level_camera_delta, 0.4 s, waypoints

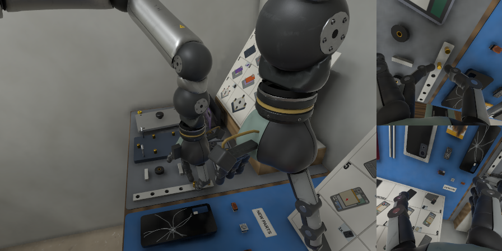R 100 271 225, 0 100 0, -57 0 82, 126, tips 0 -75 145, 23 74 147, 0 74 147, -23 74 147. L -5 436 427, -1 100 -1, 50 0 -86, 17, tips 0 19 145, 23 -102 130, 0 -16 146, -23 -101 130. Base. Camera 464, -3 53 85, 100 5 0

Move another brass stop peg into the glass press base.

R500500500t500500500i500500500m500500500r500500500 L500502500500500500492t500496500i500499499m500504500r500499499 B500500500
